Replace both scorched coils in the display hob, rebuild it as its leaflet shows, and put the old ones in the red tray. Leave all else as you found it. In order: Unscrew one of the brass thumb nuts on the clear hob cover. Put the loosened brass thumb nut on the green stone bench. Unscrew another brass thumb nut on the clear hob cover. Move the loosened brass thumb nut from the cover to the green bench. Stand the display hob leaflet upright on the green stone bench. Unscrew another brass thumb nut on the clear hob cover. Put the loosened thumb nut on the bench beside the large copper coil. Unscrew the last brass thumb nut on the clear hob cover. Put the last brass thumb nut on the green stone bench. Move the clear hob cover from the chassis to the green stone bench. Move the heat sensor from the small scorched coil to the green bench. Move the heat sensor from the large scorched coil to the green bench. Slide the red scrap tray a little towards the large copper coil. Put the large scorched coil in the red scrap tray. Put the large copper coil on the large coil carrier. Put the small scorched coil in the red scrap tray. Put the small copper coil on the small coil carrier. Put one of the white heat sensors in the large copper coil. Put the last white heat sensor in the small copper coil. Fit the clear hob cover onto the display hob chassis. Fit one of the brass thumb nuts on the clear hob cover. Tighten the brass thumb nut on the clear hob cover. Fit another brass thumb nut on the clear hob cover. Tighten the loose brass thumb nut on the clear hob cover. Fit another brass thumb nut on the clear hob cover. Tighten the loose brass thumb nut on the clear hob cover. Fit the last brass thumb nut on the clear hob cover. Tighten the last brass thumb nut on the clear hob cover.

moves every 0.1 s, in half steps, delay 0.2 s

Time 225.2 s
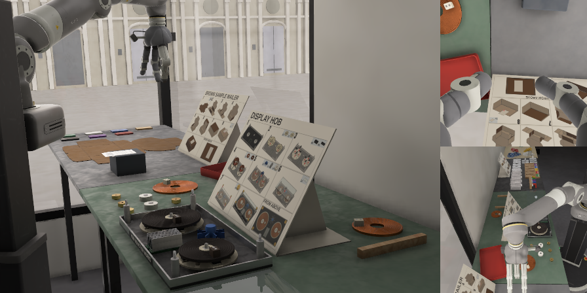C510 R456515704501600500463500593048t500463676i530625657m500535678r470624657e415457614

B500500430
B500500436
B500500444
B500500454
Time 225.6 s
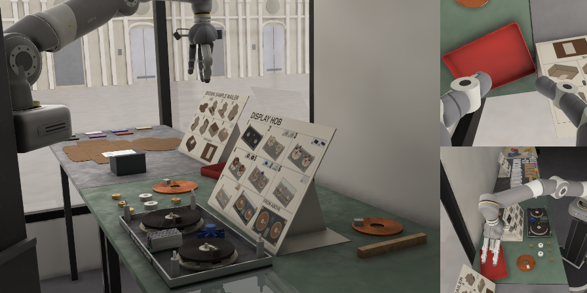C510 R494515682500600500484500599048t500463676i530625657m500535678r470624657e435456603

R499500502 B500500465
R496500503 B500500479
hold
R496498505
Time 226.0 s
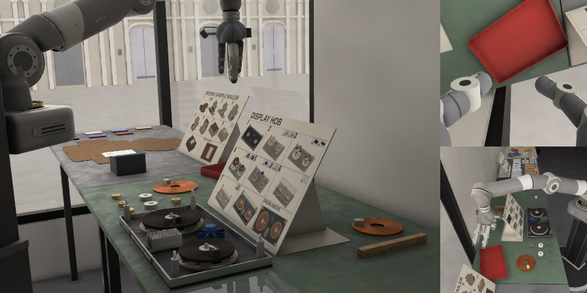C510 R511515668500600500495500600048t500463676i530625657m500535678r470624657e444457597

hold
R500500500
hold
hold
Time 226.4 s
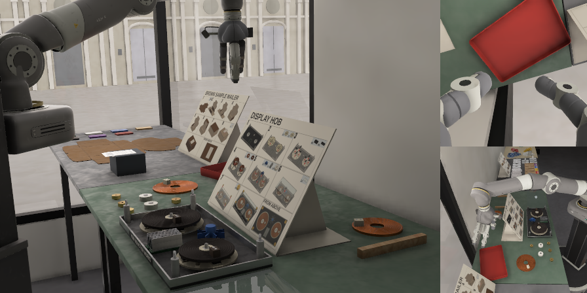C510 R511515669500600500495500600048t500463676i530625657m500535678r470624657e444457597

hold
hold
hold
R497514496500506500500t500505500m500495500
R496534494500514500500t500512500m500488500
